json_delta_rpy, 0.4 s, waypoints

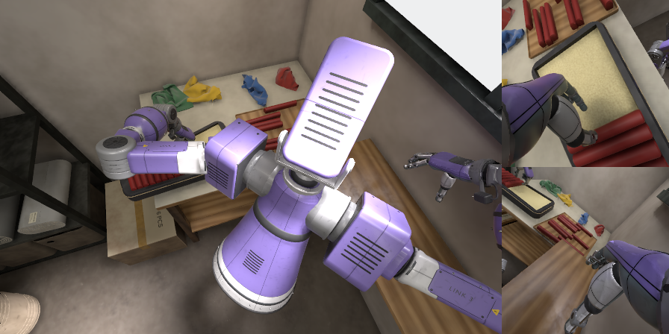R 330 -270 373, 0 0 -100, 47 88 0, 96, tips 15 -12 123, 21 106 124, 4 106 125, -13 107 122. L 83 536 115, -41 17 -90, -84 32 44, 24, tips 15 -20 124, 15 -74 125, 6 -44 74, -10 -40 66. Base. Camera -229 -63 1006, 41 30 -86, 60 -80 0

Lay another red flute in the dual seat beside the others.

{"right": {"position": {"x": 0.2, "y": 0.1, "z": -0.1}}, "left": {"position": {"x": 148.9, "y": -53.9, "z": 4.5}, "rotation": {"roll": -2.3, "pitch": -5.6, "yaw": 17.4}, "grip": 0.26, "thumb": {"thumb_x": 0.1, "thumb_y": 0.2, "thumb_z": 0.0}, "index": {"index_x": 0.0, "index_y": -0.1, "index_z": 0.0}, "middle": {"middle_x": 0.0, "middle_y": 0.0, "middle_z": 0.1}, "ring": {"ring_x": 0.1, "ring_y": 0.1, "ring_z": -0.8}}, "base": {"forward": -0.2, "left": 0.0, "turn_left": 0.0}}
